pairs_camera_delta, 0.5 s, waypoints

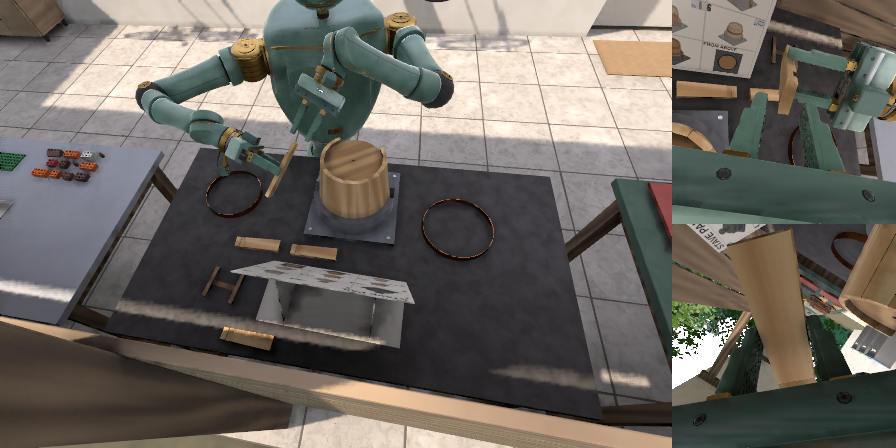R -145 -139 819, 87 50 2, 13 -26 96, 40. L -84 -222 789, -48 83 29, -87 -49 -3, 30. Base. Camera 943, -6 -52 -85

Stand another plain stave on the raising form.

R: position x=+0 y=+0 z=+0 grip=-11 | L: position x=+0 y=+0 z=+0 | base forward=+3 left=-77 turn_left=+17.6
